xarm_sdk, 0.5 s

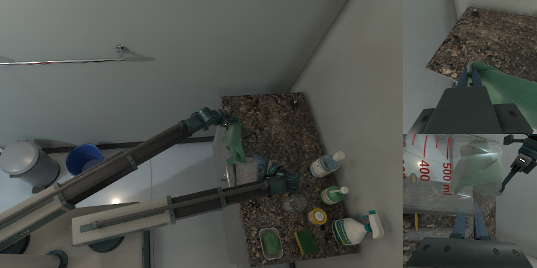R 306 -813 986, 69 32 -65, 71 -10 70, 12. L 523 -753 978, 30 -66 -69, -90 -43 1, 9. Camera -75 -443 2075, 43 -12 -90, -12 -99 7
right.set_servo_cartesian([305.8, -813.5, 986.4, 133.0, -17.3, 99.4])
right.set_gripper_position(128)
left.set_servo_cartesian([522.7, -753.1, 978.2, 178.8, -46.5, -63.8])
left.set_gripper_position(99)

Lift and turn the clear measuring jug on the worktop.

right.set_servo_cartesian([302.1, -807.1, 992.0, 131.2, -17.8, 102.2])
right.set_gripper_position(0)
left.set_servo_cartesian([526.9, -754.8, 978.2, 180.0, -46.6, -64.0])
left.set_gripper_position(45)
